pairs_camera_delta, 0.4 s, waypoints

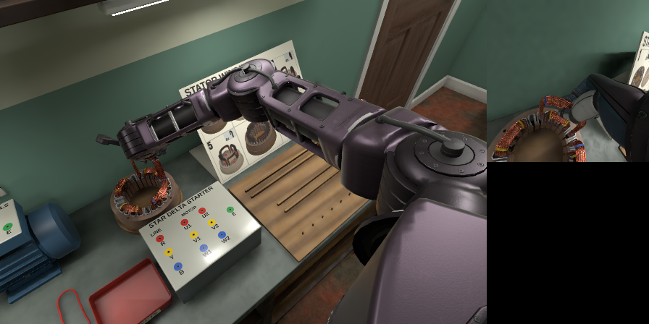R -261 -12 756, -32 59 74, 21 -72 66, 0, tips 13 28 105, 13 46 106, 5 37 58, -8 35 51, -18 34 46. Base. Camera 674, -4 -67 -74

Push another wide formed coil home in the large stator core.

position x=+0 y=+2 z=+2 grip=-1 thumb thumb_x=+1 thumb_y=+7 thumb_z=-2 index index_x=+1 index_y=-5 index_z=-1 middle middle_x=+0 middle_y=+0 middle_z=+0 ring ring_x=+0 ring_y=+0 ring_z=+0 little little_x=+0 little_y=+0 little_z=+0 | base forward=+0 left=+0 turn_left=+0.0
